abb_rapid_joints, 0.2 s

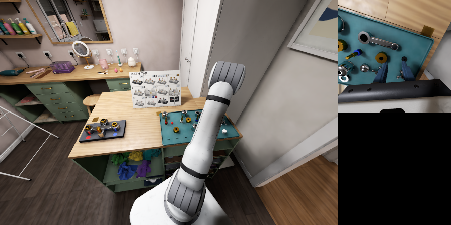R joints 58 38 83 0 59 -57, 380 -519 97, 0 1 -100, -3 -100 -1, 36. Torso joints 480. Base. Head -31 43. Camera -5 107 657, 63 -38 -68, -51 -86 0
MoveAbsJ [58.4,38.0,83.5,0.2,59.0,-57.0], vmax, fine, tool0;
g_MoveTo 35.6;
Set_torso [480.0];
Set_base [0.0,0.0,0.0];
Set_head [-30.9,42.7];

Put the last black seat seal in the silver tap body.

MoveAbsJ [60.8,41.8,79.9,-0.1,58.7,-59.2], vmax, fine, tool0;
Set_base [-0.1,0.0,0.0];
Set_head [-30.8,42.7];
